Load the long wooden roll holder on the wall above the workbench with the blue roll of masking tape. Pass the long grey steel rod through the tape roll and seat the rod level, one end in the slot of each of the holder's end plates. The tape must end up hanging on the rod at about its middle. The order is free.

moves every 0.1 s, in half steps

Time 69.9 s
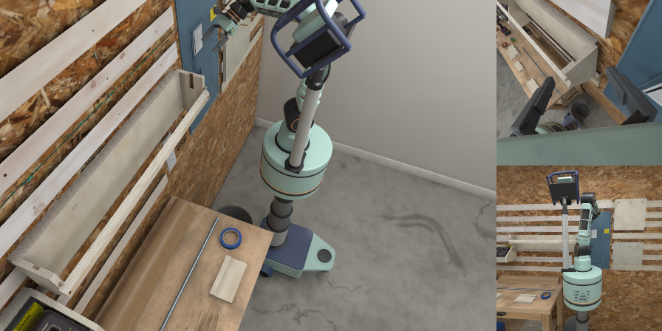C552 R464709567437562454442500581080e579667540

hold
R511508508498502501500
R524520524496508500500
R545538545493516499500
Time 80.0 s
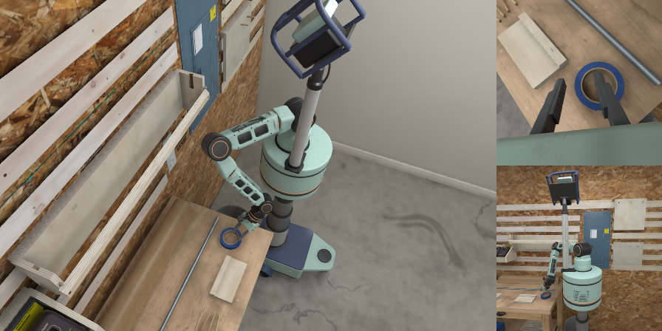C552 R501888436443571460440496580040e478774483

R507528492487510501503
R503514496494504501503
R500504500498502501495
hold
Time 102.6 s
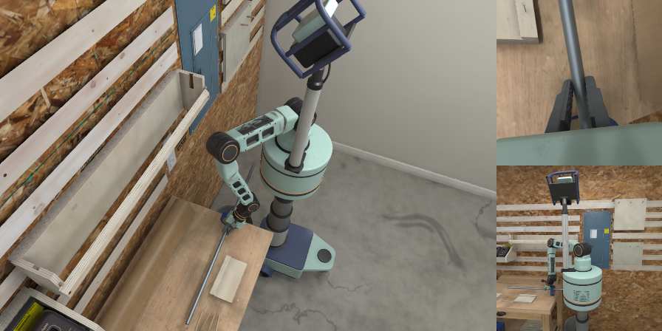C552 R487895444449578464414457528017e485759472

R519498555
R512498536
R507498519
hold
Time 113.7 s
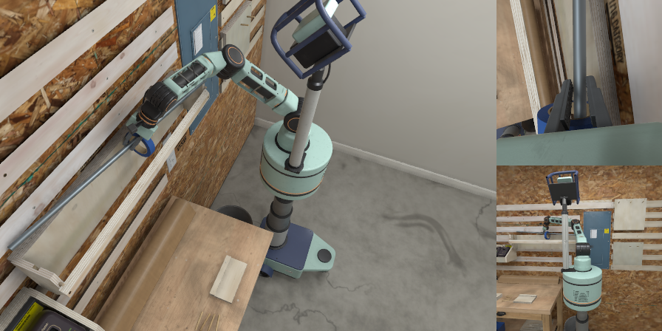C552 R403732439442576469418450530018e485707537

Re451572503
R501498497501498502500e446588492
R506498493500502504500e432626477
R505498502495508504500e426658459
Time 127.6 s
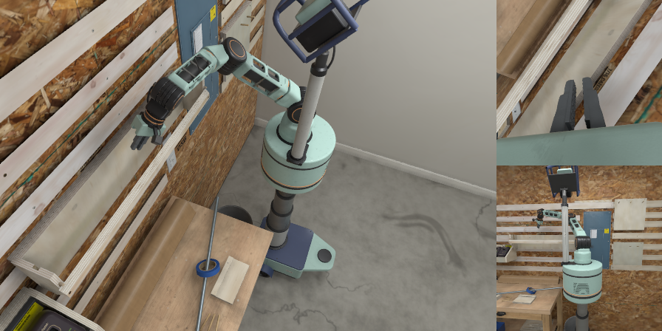C552 R415716424448581472437441449010e489688523

Re551446485
Re551450481
Re551454476
Re550458475
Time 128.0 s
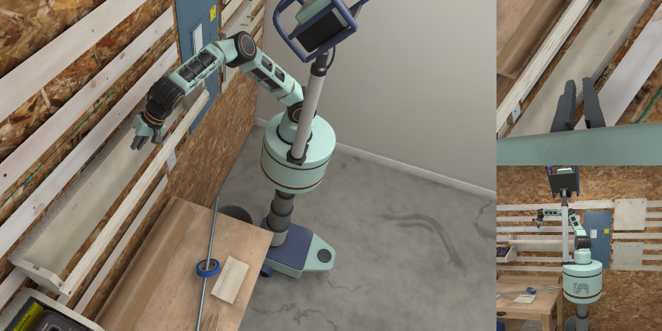C552 R416716424448581472437441449010e497679520

Re549464473
Re546466472
R501498502e540474472
Re526482481
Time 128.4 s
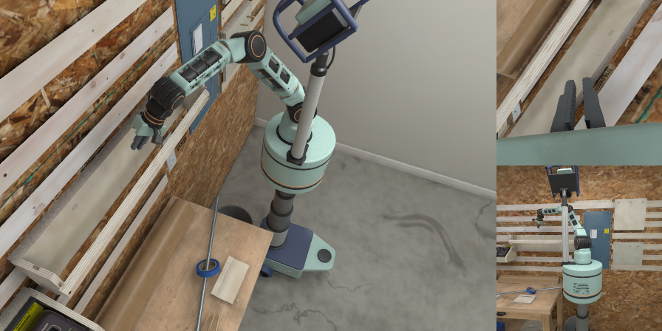C552 R416716424448580472437441449010e505674515

hold
hold
hold
hold
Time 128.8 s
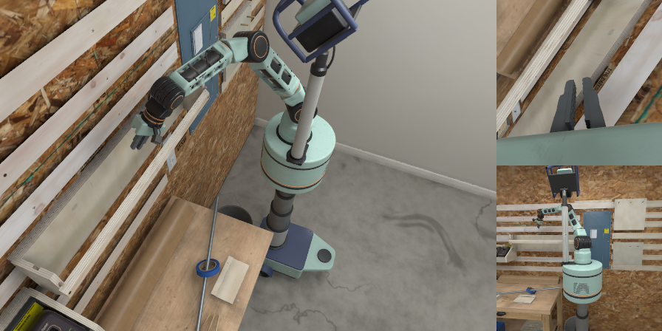C552 R415716424448581472437441449010e507672514

R511510486505494502503
R521524470510486502508
R535544448517476503500
R546558432520468506512
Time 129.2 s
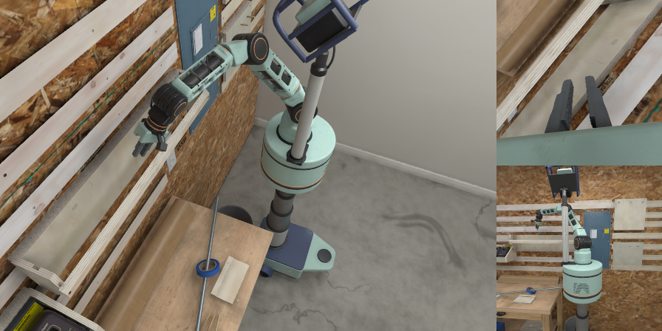C552 R419720419449582473442444440021e506673512

R550570424525464506500
R553578425526462508503
R549582431526462508500
R546590437526460508500e483528464
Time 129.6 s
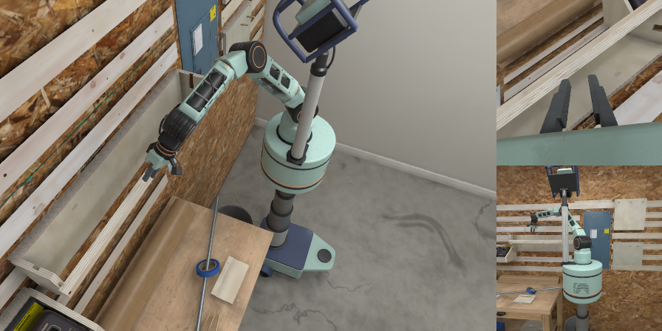C552 R428733406451583474460452422025e505677504

R541596446524460509500e479532468
R535600453524460509500
R532606461524460509500
R532610465524460509504
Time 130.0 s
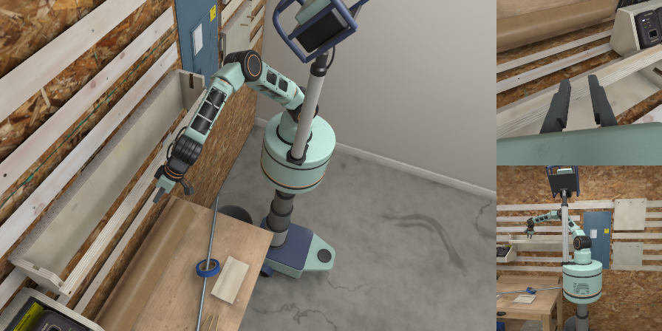C552 R434751398453585475483463409025e501682499

R531614468523460507500
R529614473523460507500
R531614477523458507500e475540474
R535614481521458508497e476540476
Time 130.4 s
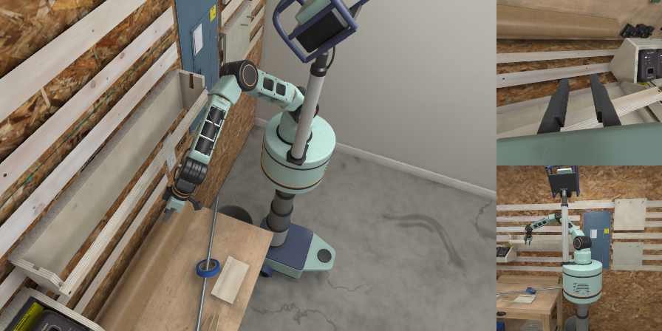C552 R439770394455586475507476403029e498689493

R540614486523458507500
R542614491522458505500
R543614498522458505500
R547616502521458503500
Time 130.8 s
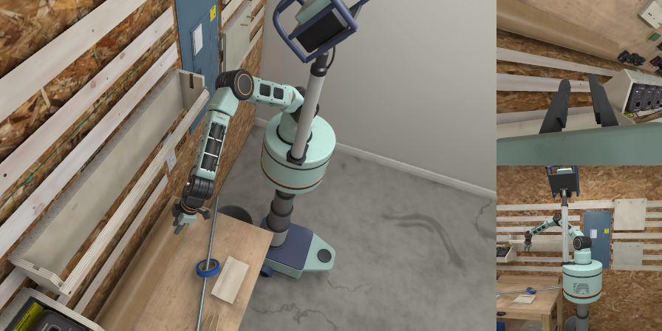C552 R446790392458588476532489406026e495695489

R551616509521458503500e482540480
R552616513521458501500
R554616517522458501500
R552616518522458501500
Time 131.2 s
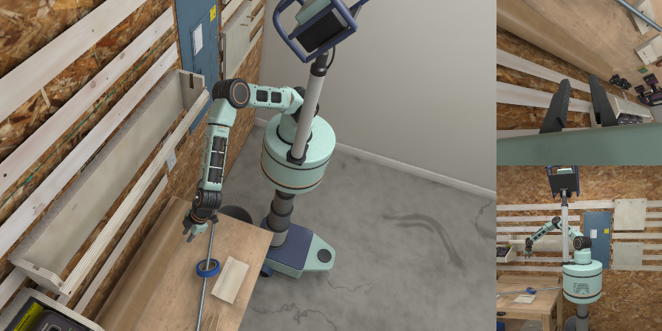C552 R454810394463590478554501416026e492702485

R551616516522458501500
R549616510520458500500e481560474
R543614507519458498500
R538614500521458497500
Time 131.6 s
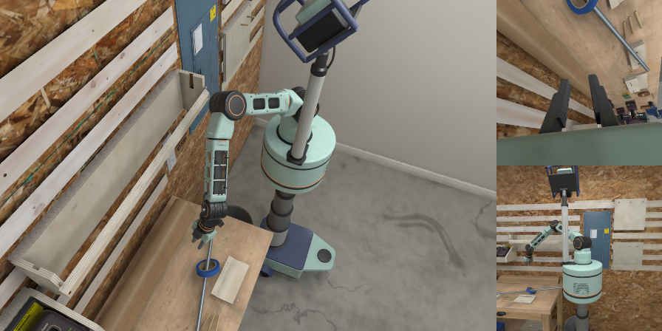C552 R462830396468593480573510433026e489711481

R532612492520458495500
R528610485519458493500
R521608479518456492500
R514608474517456490500e485616476
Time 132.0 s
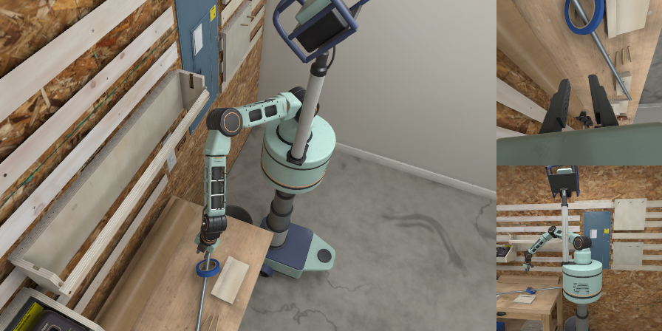C552 R466849393477596484588514455026e486727475

R510606469517456490500e491624476
R509606467515458491500e499628474
R508602465515458491500e510628469
R508596470515462491500e522622468
